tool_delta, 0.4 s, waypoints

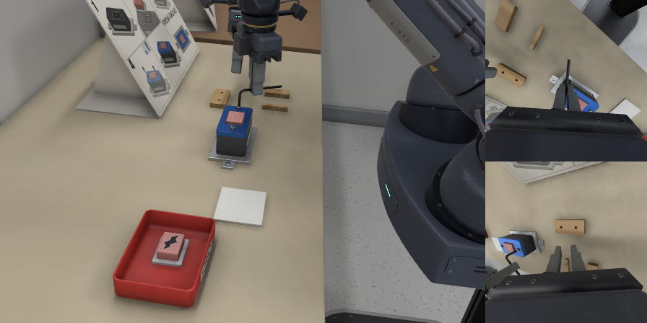R 12 444 1076, -5 91 -42, 10 42 90, 18. L 52 419 918, 3 100 -1, 39 -2 -92, 4. Base. Camera 521, 3 54 84, 100 -6 0

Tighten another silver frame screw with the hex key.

R500500500 L500494494502500480496 B500500500
